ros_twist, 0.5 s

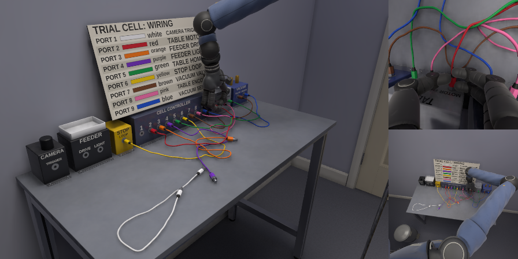R 681 -648 44, -10 -22 -97, 37 90 -25, 3, tips 0 -16 159, 15 6 161, -15 13 160. Camera 329 552 505, 33 -85 -41, -93 -36 0

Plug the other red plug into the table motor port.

twist: {linear: {x: -0.004, y: 0.004, z: 0.007}, angular: {x: 0.00, y: 0.00, z: 0.00}}
gripper: {position: 0.023}
thumb: {thumb_x: 0.000, thumb_y: -0.039, thumb_z: 0.015}
index: {index_x: 0.000, index_y: 0.047, index_z: 0.013}
middle: {middle_x: 0.000, middle_y: 0.037, middle_z: 0.012}
